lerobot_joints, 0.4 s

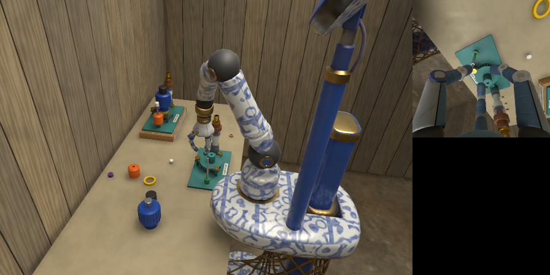R joints -10 24 -59 133 34 39 -17, 303 -217 212, 1 0 -100, 55 -84 0, 38, tips 0 -27 146, 23 13 146, -23 13 146. Torso joints 594. Base. Camera 149 865 1042, 11 -81 -57, -99 -15 3
{"j1.pos": -10.2, "j2.pos": 24.3, "j3.pos": -59.0, "j4.pos": 132.5, "j5.pos": 34.1, "j6.pos": 39.4, "j7.pos": -17.0, "grip.pos": 26, "thumb_x.pos": 0.0, "thumb_y.pos": -27.1, "thumb_z.pos": 146.3, "index_x.pos": 23.1, "index_y.pos": 13.5, "index_z.pos": 146.4, "middle_x.pos": -23.0, "middle_y.pos": 13.5, "middle_z.pos": 146.4, "t1.pos": 593.8, "forward.pos": 0.0, "left.pos": 0.0, "turn_left.pos": 0.0}

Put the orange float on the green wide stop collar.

{"j1.pos": -8.2, "j2.pos": 37.7, "j3.pos": -50.5, "j4.pos": 115.0, "j5.pos": 40.8, "j6.pos": 46.8, "j7.pos": -9.5, "grip.pos": 26, "thumb_x.pos": 0.0, "thumb_y.pos": -26.4, "thumb_z.pos": 146.4, "index_x.pos": 23.2, "index_y.pos": 13.4, "index_z.pos": 146.3, "middle_x.pos": -23.1, "middle_y.pos": 13.5, "middle_z.pos": 146.4, "t1.pos": 594.7, "forward.pos": 0.1, "left.pos": 0.3, "turn_left.pos": 0.0}
